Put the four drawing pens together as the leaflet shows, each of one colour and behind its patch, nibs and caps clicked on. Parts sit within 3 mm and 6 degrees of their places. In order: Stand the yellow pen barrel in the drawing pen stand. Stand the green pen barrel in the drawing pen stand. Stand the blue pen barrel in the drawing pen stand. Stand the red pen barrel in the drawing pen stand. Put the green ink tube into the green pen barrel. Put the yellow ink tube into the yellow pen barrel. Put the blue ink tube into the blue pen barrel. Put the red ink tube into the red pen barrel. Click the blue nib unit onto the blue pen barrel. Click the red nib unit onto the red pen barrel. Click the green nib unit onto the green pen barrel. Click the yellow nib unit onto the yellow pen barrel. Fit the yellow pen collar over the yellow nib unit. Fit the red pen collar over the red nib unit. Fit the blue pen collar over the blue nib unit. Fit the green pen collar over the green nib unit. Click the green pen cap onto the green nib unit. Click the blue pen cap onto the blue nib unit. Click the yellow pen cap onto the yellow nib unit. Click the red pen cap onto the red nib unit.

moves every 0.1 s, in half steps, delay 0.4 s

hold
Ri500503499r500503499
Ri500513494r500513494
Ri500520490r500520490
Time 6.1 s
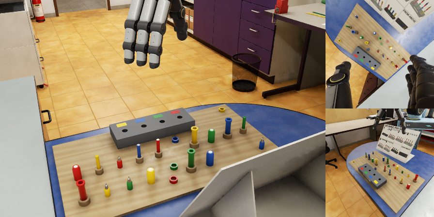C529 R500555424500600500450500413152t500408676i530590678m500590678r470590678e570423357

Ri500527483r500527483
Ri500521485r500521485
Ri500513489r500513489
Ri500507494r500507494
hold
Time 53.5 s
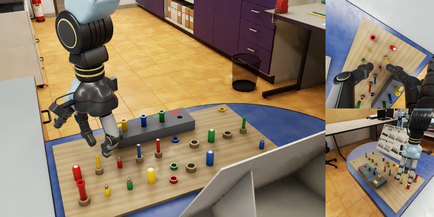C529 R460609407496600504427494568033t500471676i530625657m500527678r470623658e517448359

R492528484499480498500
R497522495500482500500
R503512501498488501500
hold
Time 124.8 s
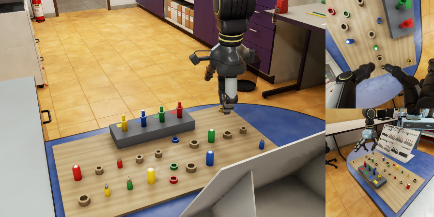C529 R542607449500600507497493600024t500475676i530625657m500523678r470623659e551441381

R563522465500526500500
R539546479500524500500
R516562492499524498500
R505560497497524499500
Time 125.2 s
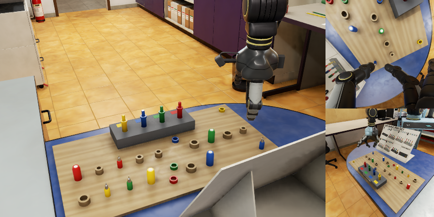C529 R558607441501600506515494599026t500474676i530625657m500523678r470623659e558438379

R499546498500526500500
R499530498501526502500
R499516498500520500500
R500506500500510500500
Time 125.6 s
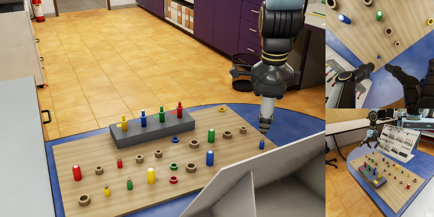C529 R567616436503600506535494594027t500474676i530625657m500524678r470623659e560441384

hold
R500500500
hold
hold
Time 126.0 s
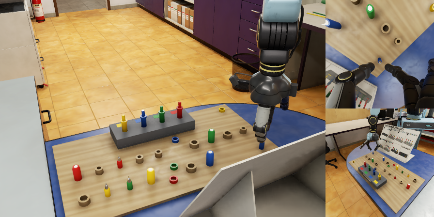C529 R567622436503600505549494587027t500474676i530625657m500524678r470623659e558446389

hold
hold
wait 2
R501506502
R502514504t500501500m500499500
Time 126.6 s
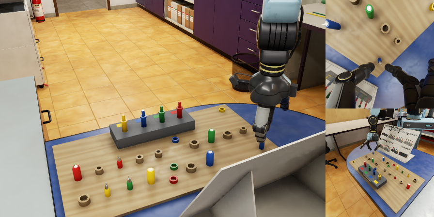C529 R567622436503600505549494587027t500474676i530625657m500524678r470623659e558446389

R502520504
R502522504r500502498
R503524501r500503497
R502526499t500501500m500499500r500502498
R501526497r500503497
R499524498
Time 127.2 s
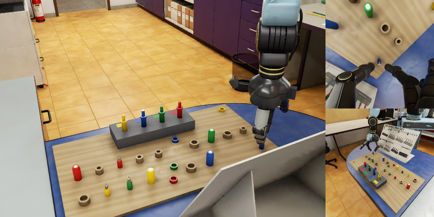C529 R567625436503600505549494587026t500474676i530625657m500523678r470623659e558448391

R499520498
R499514498
hold
R500506500t500504500m500496500r500503498
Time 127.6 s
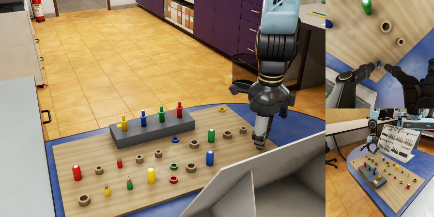C529 R568629436503600505549494587024t500475676i530625657m500523678r470622659e559451395

Rt500505500m500495500
Rm500495500
Rt500505500m500495500
Rt500505500m500495500
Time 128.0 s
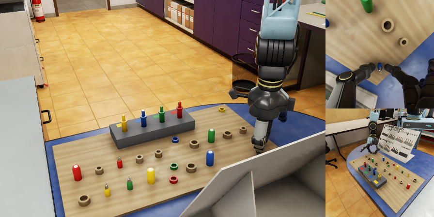C529 R567632436503600505549494587023t500476676i530625657m500522678r470622659e559453398

Rt500505500m500499500
Rt500505500
Rt500502499m500495498
Rt500507497i500495504m500485494r500495504
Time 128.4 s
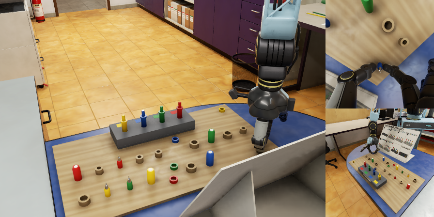C529 R567632436503600504549495587015t500479676i530625657m500517678r470624657e560453398

Rt500512495i500493506m500477490r500493506
Rt500514494i500493506m500476489r500492506
Ri500492506r500492506
Ri500492506m500478490r500492506
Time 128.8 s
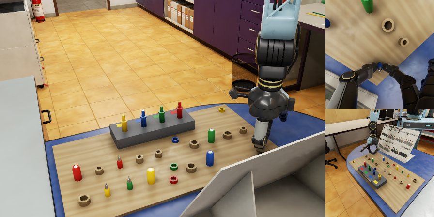C529 R567632436503600504549495587011t500482676i530625657m500516679r470625657e560453398

Ri500492505r500492505
Ri500492505r500492505
R498500501i500492505r500492505
R498492501i500492505r500492505
